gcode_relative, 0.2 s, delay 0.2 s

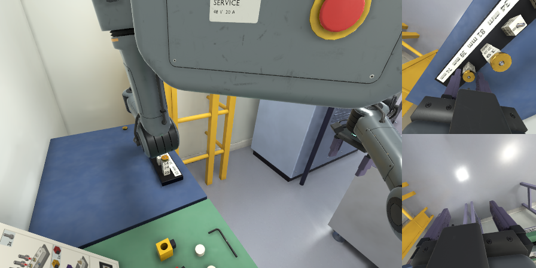R 300 -341 149, 0 0 -100, -87 -50 0, 94. L 363 411 81, 0 0 -100, -96 28 0, 38. Base. Camera -324 13 538, 84 20 -50, 25 -97 3

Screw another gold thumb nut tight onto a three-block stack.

T2 G91 G1 X0.1 Y0.0 Z0.6 A0.4 B0.0 C23.7 S37.8
